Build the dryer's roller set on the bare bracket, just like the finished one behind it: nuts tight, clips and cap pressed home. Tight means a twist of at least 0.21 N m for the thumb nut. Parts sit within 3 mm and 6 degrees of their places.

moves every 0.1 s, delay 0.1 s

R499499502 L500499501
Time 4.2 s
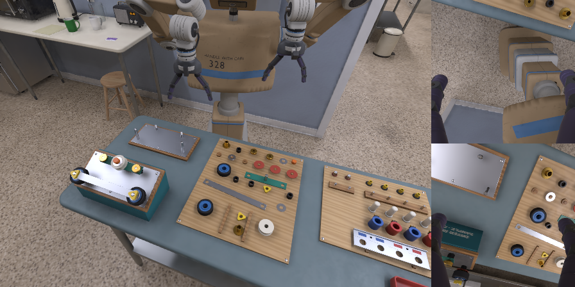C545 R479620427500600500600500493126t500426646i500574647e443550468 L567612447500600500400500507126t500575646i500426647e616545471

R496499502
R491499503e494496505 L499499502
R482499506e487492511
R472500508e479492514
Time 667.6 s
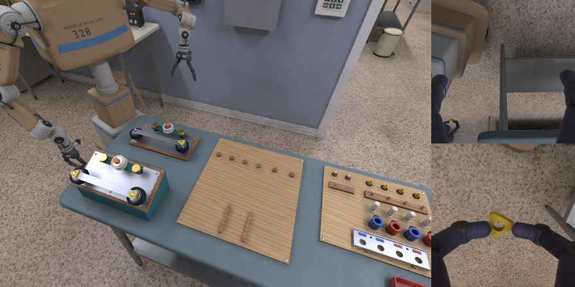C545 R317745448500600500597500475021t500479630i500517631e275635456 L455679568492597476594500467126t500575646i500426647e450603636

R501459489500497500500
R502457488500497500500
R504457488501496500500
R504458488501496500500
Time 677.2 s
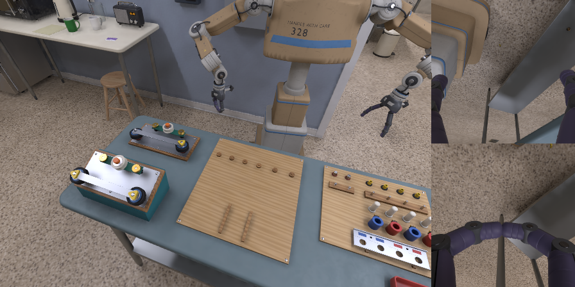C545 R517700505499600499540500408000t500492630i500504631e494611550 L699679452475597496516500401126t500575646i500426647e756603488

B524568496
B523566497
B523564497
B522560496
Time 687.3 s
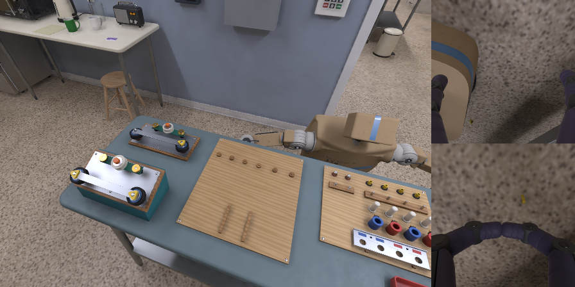C545 R584854468499600499537500407000t500492630i500504631e554754504 L764833410475597496513500401126t500575646i500426647e826750436

L500500501
hold
R500502499500499500500t500501499i500497498
R499507496500498500500t500494500i500505499
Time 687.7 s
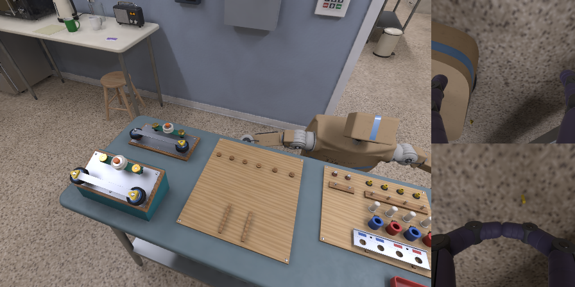C545 R584855468499600499538500407000t500492630i500504631e554755504 L764833410475597497513500401126t500575646i500426647e826750436

R499514493500497500500t500488501i500515500
R499521489500496500500t500485502i500518500
R498526486500495500500
R497530484500494500500t500495500
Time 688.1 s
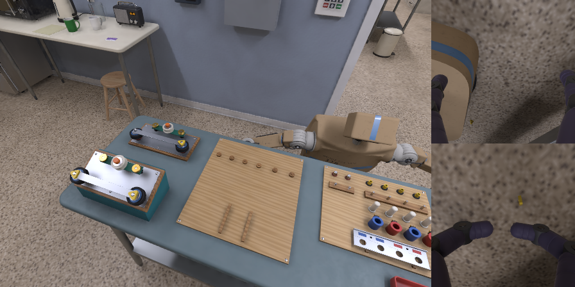C545 R583864463500600500543500410026t500477631i500520630e558765504 L764833410475597497513500401126t500575646i500426647e826750436

R496531483500493500500
R497531484500493500500t500500499
R498531484500494500500t500500499
R498532484500495501500
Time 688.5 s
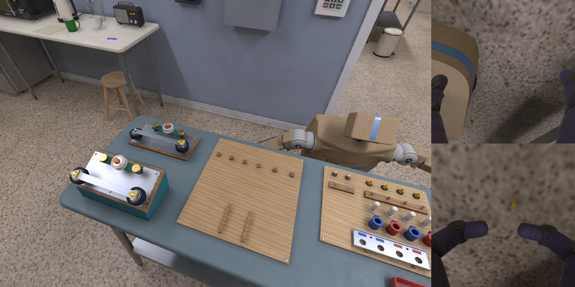C545 R582879456501600500552500415030t500476630i500523630e565778499 L764833410475597497513500401126t500575646i500426647e826750436

R497533484499495501500
R497533486499495501500
R498532491500496501500
R499529496
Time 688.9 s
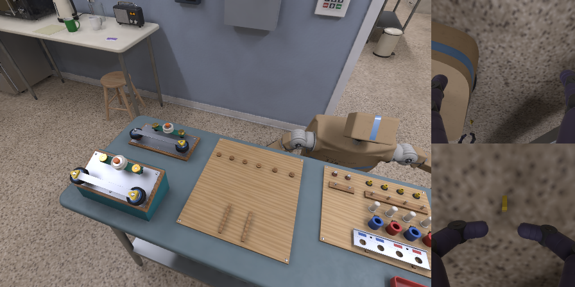C545 R580894450500600501558500419030t500476630i500523630e573787491 L764833410475597497513500401126t500575646i500426647e826750436

R499524499499499500500
R499518500
R500511500
hold
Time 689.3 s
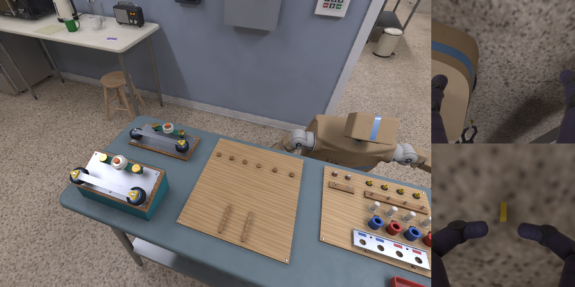C545 R580903450500600500559500419030t500476630i500523630e577791488 L764833410475597497513500401126t500575646i500426647e826750436

hold
R500499501
hold
R500500500
R500502500
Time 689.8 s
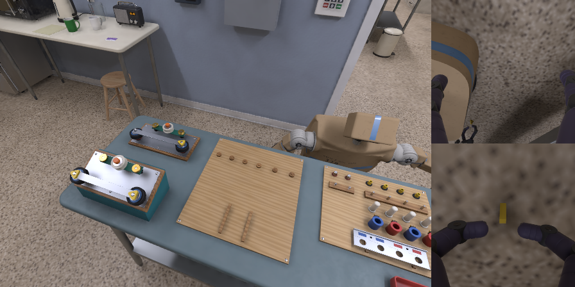C545 R580903450500600500559500419030t500476630i500523630e578791488 L764834410475597497513500401126t500575646i500426647e826750436

R500505499
R500507499500499500500
R500508499
R499509499500499501500
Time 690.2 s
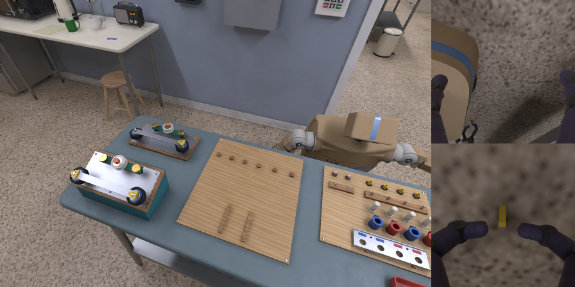C545 R580907449500600500560500420030t500476630i500523630e580793485 L764834410475597497513500401126t500575646i500426647e826750436

R500510500
R501510501500499500500
R501509500e506506493
R500506500
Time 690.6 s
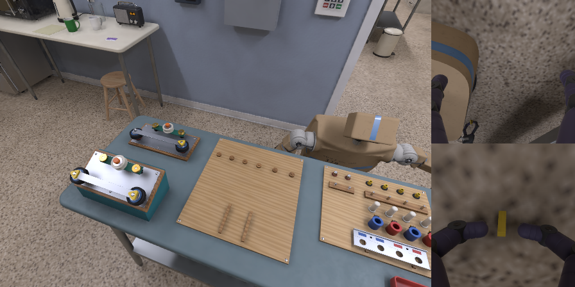C545 R580911449500600500561500420030t500476630i500523630e583795482 L764834410475597497513500401126t500575646i500426647e826750436

R500503499
hold
hold
hold
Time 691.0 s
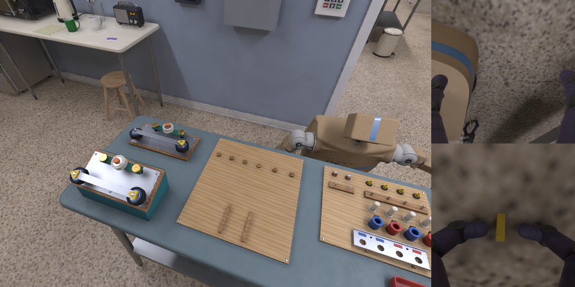C545 R580912449500600500561500421030t500476630i500523630e584796481 L764834410475597497513500401126t500575646i500426647e827750436

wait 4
Rt500505500i500495500
R501499501
Ri500495500
Rt500503500i500495500
R500498500i500495500
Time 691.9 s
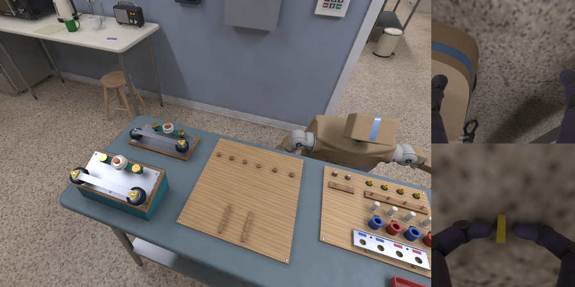C545 R580913449500600500561500420020t500481630i500518630e584796481 L764834410475597497513500401126t500575646i500426647e827750436

Rt500502500i500495500
Rt500503500i500495500
Rt500504500i500495500
Rt500504500i500495500
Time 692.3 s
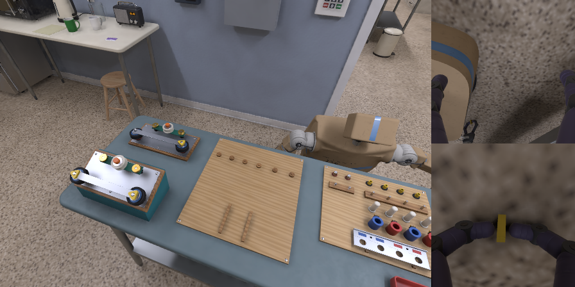C545 R580912449500600500561500420010t500485630i500512631e584796481 L764834410475597497513500401126t500575646i500426647e827750436

Rt500504500i500495500
Rt500504500i500495500
Rt500504500i500495500
Rt500499500i500499500
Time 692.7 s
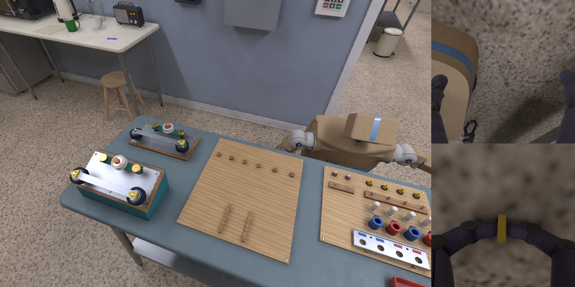C545 R580912449500600500561500420002t500488631i500508631e584796481 L764834410475597497513500401126t500575646i500426647e827750436

Rt500501498i500496497
Rt500503497i500495496
R500499500
Rt500504498i500494497
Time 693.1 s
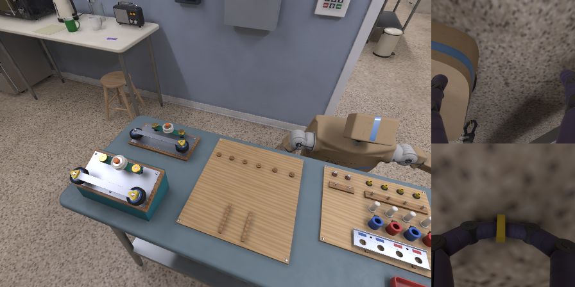C545 R580912449500600500561500421002t500488630i500507631e584796481 L764834410475597497513500401126t500575646i500426647e827750436

hold
hold
hold
hold
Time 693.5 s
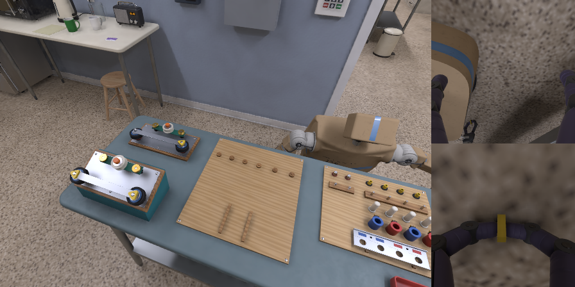C545 R580912449500600500561500421002t500488630i500507631e584796481 L764834410475597497513500401126t500575646i500426647e827750436

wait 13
R500492501
R500485501
R500478503500499500500
R501473505
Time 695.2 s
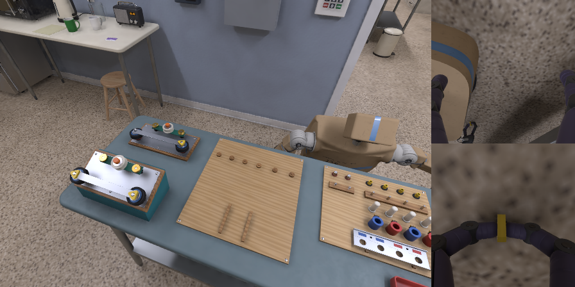C545 R580905450499600500561501421002t500488630i500507631e579793486 L764834410475597497513500401126t500575646i500426647e827750436

R501468509500498500500
R502465513500497499500
R503465517500496499500
R503465519500496499500
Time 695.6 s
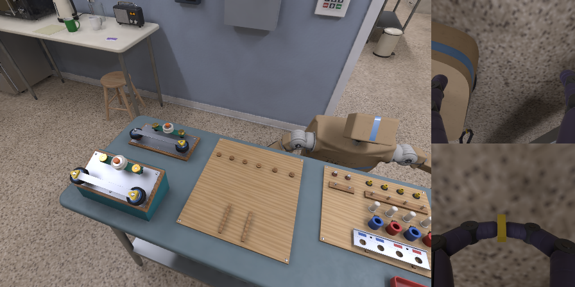C545 R581892455499600500564500424002t500488630i500507631e570785496 L764834410475597497513500401126t500575646i500426647e827750436

R502466518500497499500
R502466517500497499500
R502465516500496500500
R502464516501495500500
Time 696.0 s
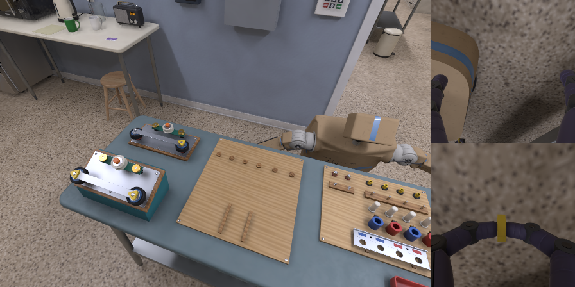C545 R582875463499600499569500428002t500488630i500507631e562773503 L764834410475597497513500401126t500575646i500426647e827750436

R502465513501495499500t500503499i500493496
R501465512500495499500
R501467511500495499500
R502471511501496499500
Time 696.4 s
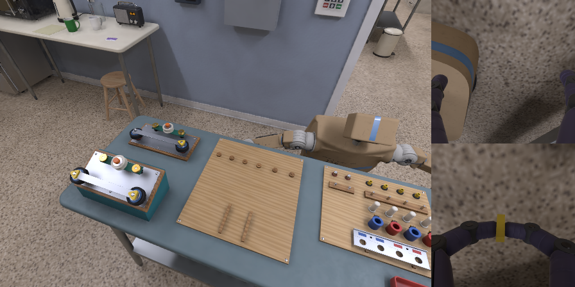C545 R583862468500600499574500433002t500488630i500507631e555759504 L764834410475597497513500401126t500575646i500426647e826750436

R501478508501497500500
R500482505500498500500
R500490503
hold
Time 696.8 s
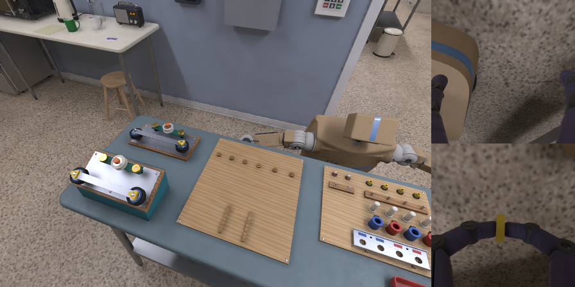C545 R583855470500600500576500435002t500488631i500507631e552752503 L764834410475597497513500401126t500575646i500426647e826750436

hold
hold
L500498500
R499496500e500498499 L500496500e500499502
R499492500 L500492500
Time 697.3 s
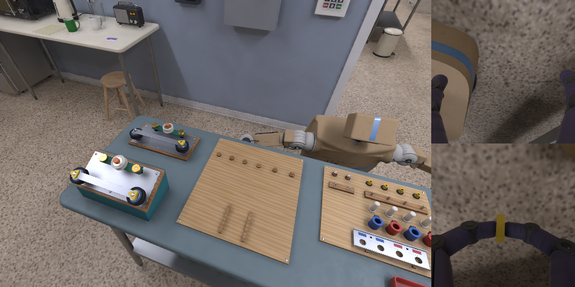C545 R583854470500600500576500435002t500488631i500507631e552751502 L764832410475597496513500401126t500575646i500426647e826750436

R500489500e501493502 L501489500e500494502
R500486500e502492504 L500486500e499490503
R499483500e503489505 L500483501499500500500e499488504
R500481500e502487504 L500481501e499487504
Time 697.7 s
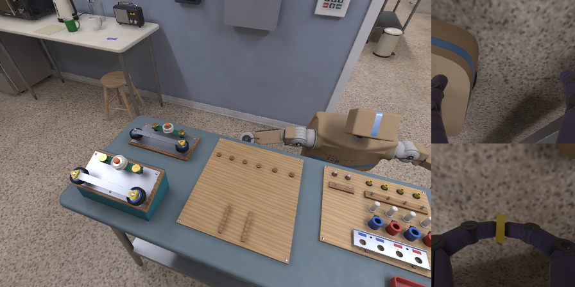C545 R583849470500600500576500435002t500488631i500507631e553746503 L764827409475597496513499401126t500575646i500426647e826745437

R500477500499500500500e502484504 L501477500e499485503
R500475500e501481503 L501474500e499483502
R500472501e501479502 L500472500e499481501
R499472500e501481502 L500473500e499481501
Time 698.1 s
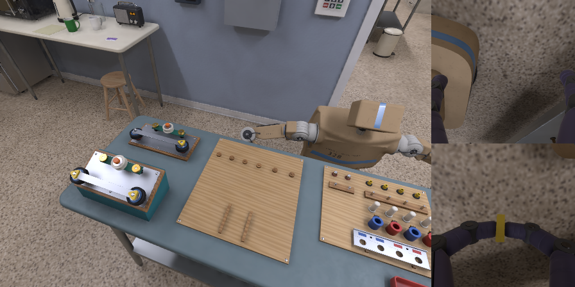C545 R583836469500600499576499435002t500488631i500507631e553737505 L764815409475597495513499401126t500575646i500426647e826737438

R500478501e502485503 L500478501e499484502
R500480501e502486502 L500479501e498485502
R500478501e502485502 L500478500e498485502
R500480501e503486502 L500480500e498485502
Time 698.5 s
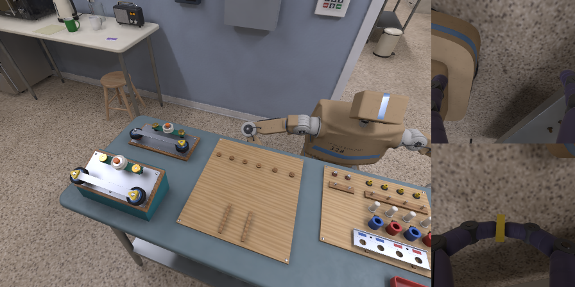C545 R583828469500600499576499435002t500488631i500507631e554729506 L764807409475597495513499401126t500575646i500426647e826729439

R500478500e502484502 L501477501e499482502
R500478501e502485502 L500478501e499483502
R500480501e502486502 L500480500e498485502
R500479501e502484501 L500479500e498484502
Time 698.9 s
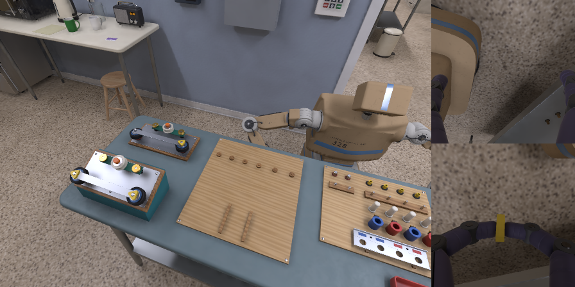C545 R583818469500600499576499435002t500488631i500507631e555722508 L764797409475597496513499401126t500575646i500426647e825722440

R500478500e502484501 L500478501e498482502
R500477500e502483502 L500477501e499482502
R500478501e502484502 L500478501e499482502
R500480501e502485501 L500480501e499483502
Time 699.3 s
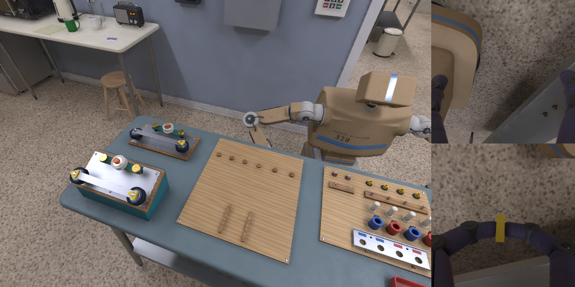C545 R583809469500600499576499435002t500488631i500507631e556714509 L764787409475597496513499401126t500575646i500426647e825713441

R500478501e502483501 L501478500e499482501
R500478501e502483501 L501478500e499483501
R500479501e502484500 L500479501e498483501
R501480501e502484500 L500480501e499483501
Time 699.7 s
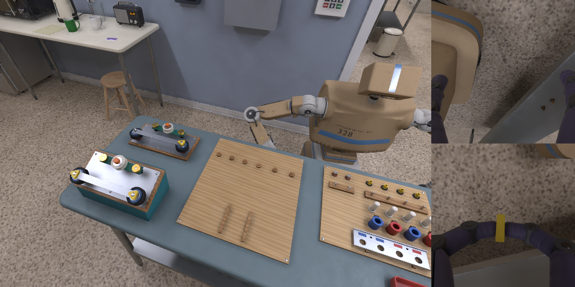C545 R583801469500600499576499435002t500488631i500507631e556705510 L764779409475597496513499401126t500575646i500426647e824705442

R501480501e502485500 L500480500e499483501
R500479500e502484500 L500479500e499483501
R500480500e502484500 L500480501e498483501
R500480501e502484500 L500481501e499482501
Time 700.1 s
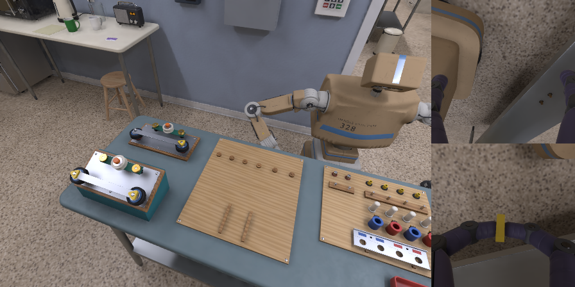C545 R583793469500600499576499435002t500488631i500507631e557698510 L764771409475597496513499401126t500575646i500426647e824697442

R500480501e502484500 L501480501e499482501
R500479501e501483500 L501479501e499483501
R500479501e501484500 L500480501e499483501
R500481501e502485500 L500481501e498484500
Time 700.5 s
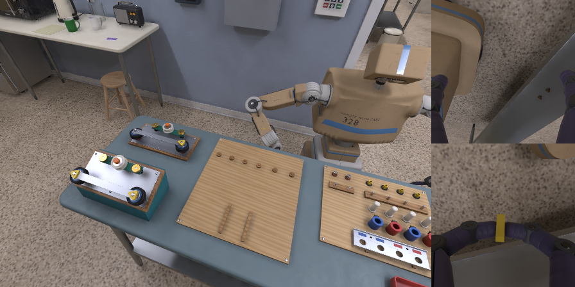C545 R583784470500600499576499435002t500488631i500507631e557690511 L764763410475597496513499401126t500575646i500426647e823689443

R500482501e502485500 L500481500e498483501
R500481501e502484499 L500481500e498483501
R500479501e502483499 L500480501e498482501
R500478501e502482499 L501479502e499481501
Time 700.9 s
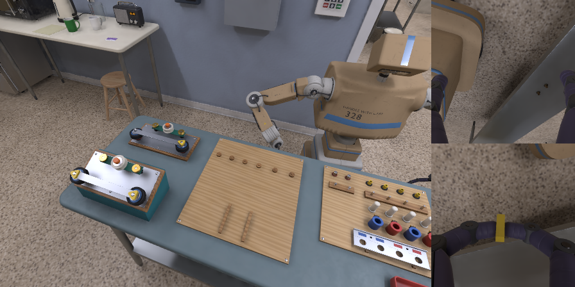C545 R583775470500600499576499435002t500488631i500507631e558682511 L764753409475597496513499401126t500575646i500426647e823681443

R500479501e501482499 L501478501e499481500
R500480501e501484499 L500480501e499482500
R500482501501500500500e502486499 L500482501e498484500
R500481501e502484499 L500480500e498483500
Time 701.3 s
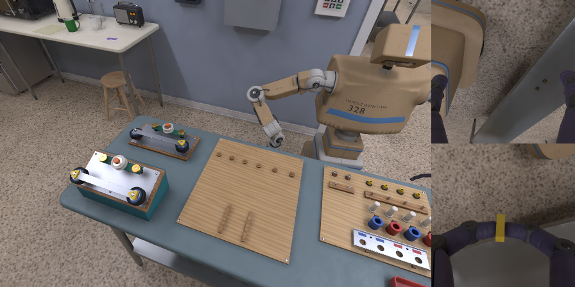C545 R583768470500600500576500435002t500488631i500506631e558675511 L764746410475597496513499401126t500575646i500426647e823673444

R500479501e501482500 L500479500e498480500
R500479501e501482501 L500480501e499480500
R500481501e502483500 L500481501e499482500
R500484501e502484500 L501484501501500500500e498484501
